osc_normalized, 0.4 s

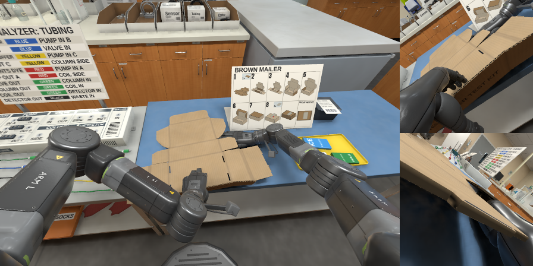R 552 -174 752, 7 43 -90, 14 89 44, 30, tips 56 104 75, 26 144 96, 4 154 102, -18 145 98, -40 121 88. L 319 -31 840, 14 -15 -98, -99 4 -14, 89, tips 15 5 124, 21 -99 126, 4 -99 125, -12 -99 122, -27 -98 106. Base. Head -3 46. Camera 88 -5 1398, 67 -3 -74, -5 -100 0

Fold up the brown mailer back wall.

[0.001, -0.001, 0.002, 0.000, 0.000, 0.000, 0.37, 0.000, 0.000, 0.000, 0.000, 0.000, 0.000, 0.000, 0.000, 0.000, 0.000, 0.000, 0.000, 0.000, 0.000, 0.000, 0.000, -0.002, -0.096, 0.002, 0.005, 0.000, -1.00, 0.001, 0.027, -0.004, 0.000, -0.033, -0.013, 0.000, -0.022, 0.000, 0.000, -0.026, 0.000, 0.000, -0.014, -0.010, 0.000, 0.000, 0.000, 0.000, 0.000]
